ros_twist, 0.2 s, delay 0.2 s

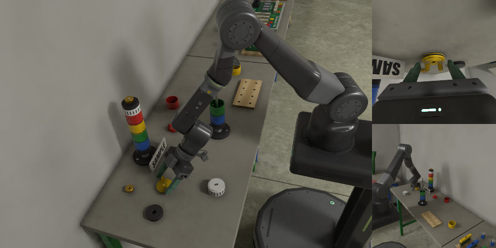R 575 304 26, 47 51 -72, -73 68 0, 70. Base. Camera 200 856 911, 31 -66 -69, -94 -34 -10

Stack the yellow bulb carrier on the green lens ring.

twist: {linear: {x: 0.000, y: 0.001, z: 0.002}, angular: {x: 0.02, y: -0.03, z: 0.00}}
gripper: {position: 0.073}
cmd_vel: {linear: {x: 0.000, y: 0.000}, angular: {z: 0.00}}
